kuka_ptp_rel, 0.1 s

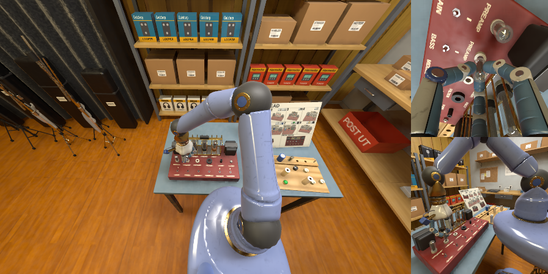R joints -3 40 44 112 -41 44 76, 402 259 112, 1 -1 -100, 100 -9 1, 14, tips 0 -14 146, 13 7 146, -14 8 146. Torso joints 594. Base. Head 0 52. Camera 15 151 792, 61 0 -79, 0 -100 0

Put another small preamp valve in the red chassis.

PTP_REL {A1 -0.14, A2 0.20, A3 -0.16, A4 -0.11, A5 -0.13, A6 -0.09, A7 0.07}
GRIP(0.2)
